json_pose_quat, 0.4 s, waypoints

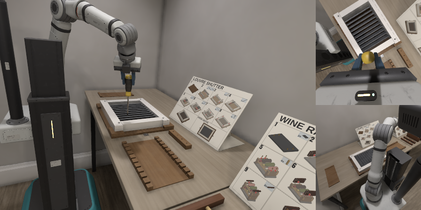R -296 -330 260, 38 -21 -90, -46 -89 2, 33. Base. Camera -1104 -59 445, 83 -45 -32, -45 -89 9
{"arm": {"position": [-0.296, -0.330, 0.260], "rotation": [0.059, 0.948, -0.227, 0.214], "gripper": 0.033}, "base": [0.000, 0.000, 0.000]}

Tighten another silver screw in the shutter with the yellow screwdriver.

{"arm": {"position": [-0.296, -0.293, 0.244], "rotation": [0.041, 0.960, -0.167, 0.220], "gripper": 0.000}}
